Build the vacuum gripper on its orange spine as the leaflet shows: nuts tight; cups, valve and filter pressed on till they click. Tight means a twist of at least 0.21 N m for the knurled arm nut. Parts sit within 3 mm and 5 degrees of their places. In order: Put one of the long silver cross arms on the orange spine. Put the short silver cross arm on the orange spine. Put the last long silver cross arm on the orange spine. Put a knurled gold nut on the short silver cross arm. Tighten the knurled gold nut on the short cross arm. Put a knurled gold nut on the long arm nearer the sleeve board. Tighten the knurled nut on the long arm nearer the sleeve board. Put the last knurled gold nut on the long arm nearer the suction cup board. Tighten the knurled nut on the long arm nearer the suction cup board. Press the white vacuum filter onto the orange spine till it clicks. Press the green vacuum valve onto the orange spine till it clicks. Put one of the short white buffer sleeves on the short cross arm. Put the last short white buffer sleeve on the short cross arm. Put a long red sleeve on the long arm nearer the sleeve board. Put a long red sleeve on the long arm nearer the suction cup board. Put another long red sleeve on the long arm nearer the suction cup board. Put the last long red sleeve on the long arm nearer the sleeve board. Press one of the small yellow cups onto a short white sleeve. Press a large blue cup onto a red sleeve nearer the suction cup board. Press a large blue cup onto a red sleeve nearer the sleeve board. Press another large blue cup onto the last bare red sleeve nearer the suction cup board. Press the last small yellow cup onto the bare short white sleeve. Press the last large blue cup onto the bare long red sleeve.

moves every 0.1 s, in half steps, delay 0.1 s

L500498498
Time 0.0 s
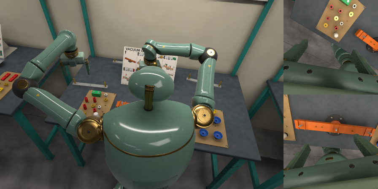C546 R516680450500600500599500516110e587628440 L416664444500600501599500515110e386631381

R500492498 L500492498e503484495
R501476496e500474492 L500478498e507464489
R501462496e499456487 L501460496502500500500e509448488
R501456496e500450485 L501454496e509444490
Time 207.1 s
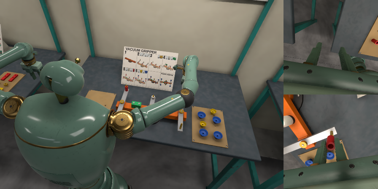C546 R576709463500600500534500594020e555655394 L341696467500600501598500482045e295654412

R509526498498500500500
R506528500
R502528500
R500526500
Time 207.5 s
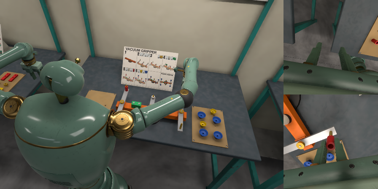C546 R577714464500600499534501594020e555658395 L341696467500600501598500482045e295654412

R499518498
R500510498
hold
R500510498
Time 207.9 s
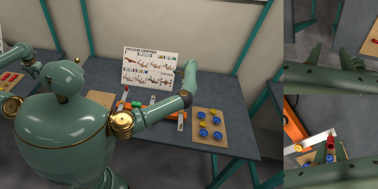C546 R577717464501600500534500594020e555659395 L341696467500600501598500482045e295654412

R500510498500502500500
hold
hold
R500504498
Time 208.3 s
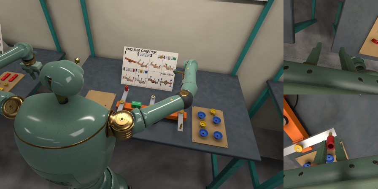C546 R577717464501600500535500594020e555659395 L341696467500600501598500482045e295654412

R500498498
hold
hold
R499504498
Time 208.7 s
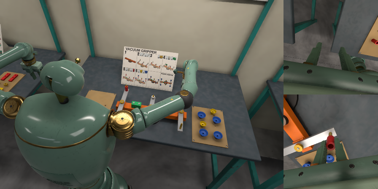C546 R577717464501600499535500594020e555659395 L341696467500600501598500482045e295654412

R500508498
R500506498
hold
hold
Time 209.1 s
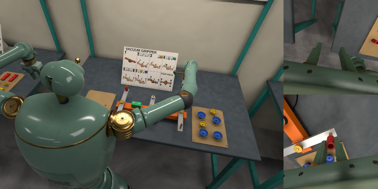C546 R577718463501600499535500594020e555660394 L341696467500600501598500482045e295654412

R500514500
R500530500
R500538500
R500534498
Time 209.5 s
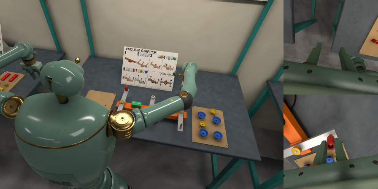C546 R577722463500600499535501594020e555661395 L341696467500600501598500482045e295654412

R500522498
R500512500
hold
hold
